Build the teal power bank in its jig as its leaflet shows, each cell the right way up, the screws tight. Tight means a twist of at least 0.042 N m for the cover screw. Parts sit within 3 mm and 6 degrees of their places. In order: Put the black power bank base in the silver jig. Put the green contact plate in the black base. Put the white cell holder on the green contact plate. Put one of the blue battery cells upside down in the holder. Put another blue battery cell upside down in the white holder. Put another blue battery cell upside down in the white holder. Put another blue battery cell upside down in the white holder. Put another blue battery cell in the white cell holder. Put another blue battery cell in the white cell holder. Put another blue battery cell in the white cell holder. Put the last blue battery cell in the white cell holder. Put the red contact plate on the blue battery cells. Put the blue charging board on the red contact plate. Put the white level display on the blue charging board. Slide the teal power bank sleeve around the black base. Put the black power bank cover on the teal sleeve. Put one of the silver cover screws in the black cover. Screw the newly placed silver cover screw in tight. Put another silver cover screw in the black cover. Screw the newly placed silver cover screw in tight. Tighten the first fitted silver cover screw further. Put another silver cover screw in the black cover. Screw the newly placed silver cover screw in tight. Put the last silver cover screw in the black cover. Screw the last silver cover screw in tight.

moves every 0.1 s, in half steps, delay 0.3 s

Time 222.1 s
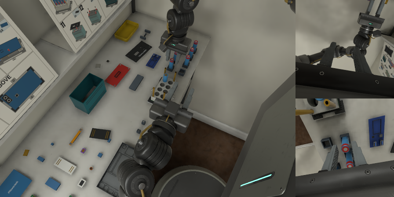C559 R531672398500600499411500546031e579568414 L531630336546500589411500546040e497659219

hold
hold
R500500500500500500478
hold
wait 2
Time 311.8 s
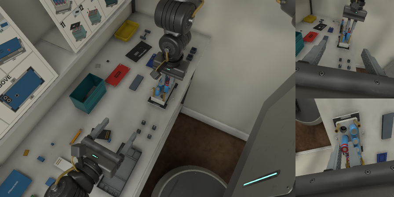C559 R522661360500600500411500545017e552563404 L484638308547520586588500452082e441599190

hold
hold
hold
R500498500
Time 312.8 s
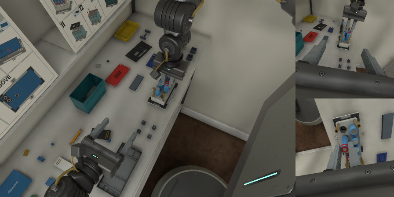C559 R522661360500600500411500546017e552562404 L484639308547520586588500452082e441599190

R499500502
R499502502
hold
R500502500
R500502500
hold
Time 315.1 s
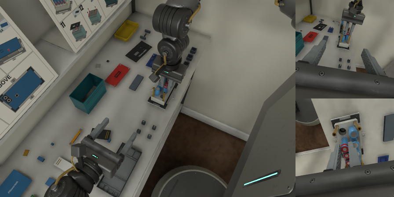C559 R521665360500600500411500545017e552566404 L484639308547520586588500452082e441599190

hold
R500494500
R500486500
R500472500
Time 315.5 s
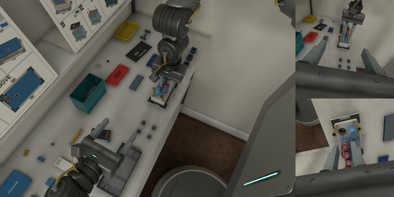C559 R521665360500600500411500545027e552566404 L484639308547520586588500452082e441599190

R501462504
R506460513
R512468526
R516480541
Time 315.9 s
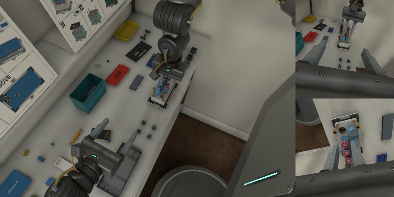C559 R521661360500600500411500545027e552564404 L484639308547520586588500452082e441599190

R519492553
R523500558
R523502558500500500504
R522500556
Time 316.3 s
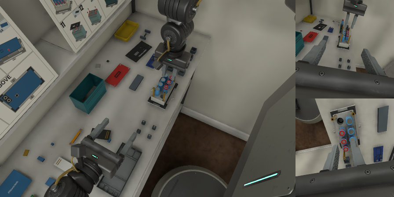C559 R524655367500600500411500545027e558559407 L484639307547520586588500452082e441599190

R521498558502500499497
R523500560
R523502560
R523502558
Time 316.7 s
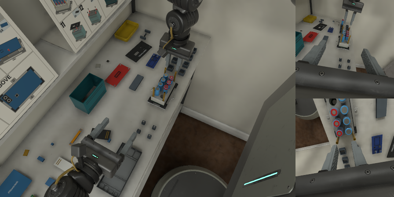C559 R528656379500600500411500546031e570559412 L484639308547520586588500452082e441599190

R519500557
R519502559
R521502558
R523502558500500500505
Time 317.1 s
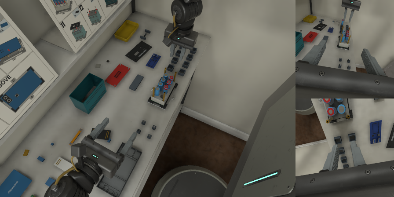C559 R533656391500600500411500545028e580559414 L484639308547520586588500452082e441599190

R525502559
R525502559e534496503
R523502560500500500497
R521500558
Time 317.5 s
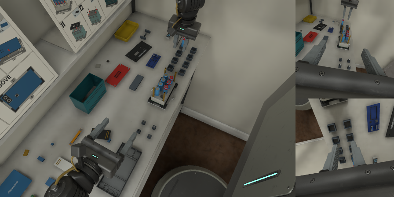C559 R537656404500600500411500545030e589559416 L484639308547520586588500452082e441599190

R519502557
R520504557
R520506557
R522510554
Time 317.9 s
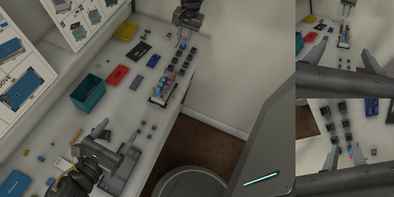C559 R542657416500600500411500545030e596559416 L484638308547520586588500452082e441599190

R520518548
R514534535502502499504
R507544523
R503548512500500500500
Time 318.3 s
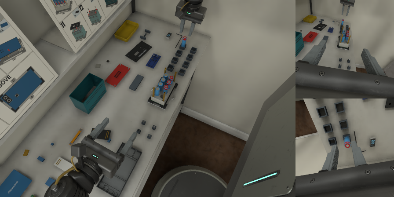C559 R546658427500600500411500545030e599560416 L484638308547520586588500452082e441599190

R502542506
R502530501500500500497
R500518500
hold
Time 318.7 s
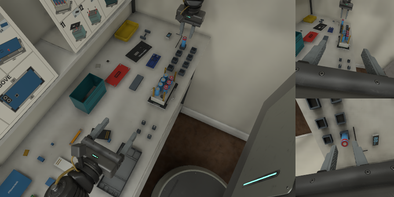C559 R548667432500600499411500546034e598565417 L484639308547520586588500452082e441599190

hold
hold
R500500500
hold
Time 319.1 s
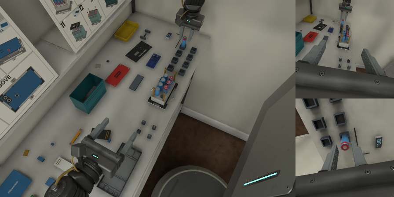C559 R548671432500600500411500546031e596567417 L484639308547520586588500452082e441599190

R500500500
hold
hold
R500500500500500500478
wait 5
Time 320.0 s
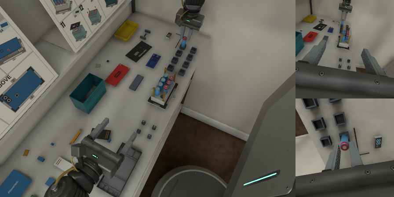C559 R548671432500600500411500546018e596567417 L484639308547520586588500452082e441599190

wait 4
R500492500
R500484500e502484499
R498470499 Le500500500
R498458494e508476500
R493448483
R494450471
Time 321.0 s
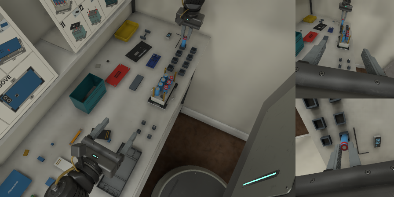C559 R548670432500600500411500546017e597566417 L484639308547520586588500452082e441600190

R489448462
R487454454
R486454450
R485454448
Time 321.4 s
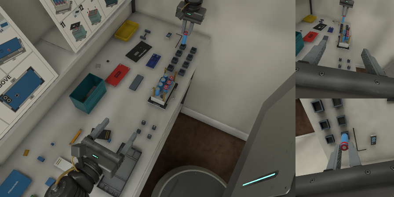C559 R547660429500600500411500546017e599561416 L484638308547520586588500452082e441600190

R483454447
R483458447
R481466447
R480474445
